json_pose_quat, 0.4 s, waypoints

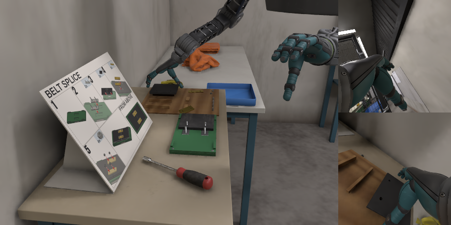R 345 -445 31, 0 1 -100, 75 -66 -1, 96, tips 15 -31 112, 21 124 112, 4 125 114, -13 126 109. L 539 325 299, 79 22 -57, -55 -15 -82, 96, tips 15 12 123, 21 -106 124, 4 -106 125, -13 -107 122. Base. Camera 1045 698 479, -49 -78 -39, -84 54 -2
{"right": {"position": [0.345, -0.445, 0.031], "rotation": [0.003, -0.912, -0.411, 0.000], "gripper": 0.096, "thumb": [0.015, -0.031, 0.112], "index": [0.021, 0.124, 0.112], "middle": [0.004, 0.125, 0.114], "ring": [-0.013, 0.126, 0.109]}, "left": {"position": [0.539, 0.325, 0.299], "rotation": [0.370, -0.705, 0.538, -0.278], "gripper": 0.096, "thumb": [0.015, 0.012, 0.123], "index": [0.021, -0.106, 0.124], "middle": [0.004, -0.106, 0.125], "ring": [-0.013, -0.107, 0.122]}, "base": [0.000, 0.000, 0.000]}

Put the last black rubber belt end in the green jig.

{"right": {"position": [0.347, -0.446, 0.023], "rotation": [0.004, -0.912, -0.411, 0.005], "ring": [-0.013, 0.125, 0.109]}, "left": {"position": [0.539, 0.324, 0.299]}}
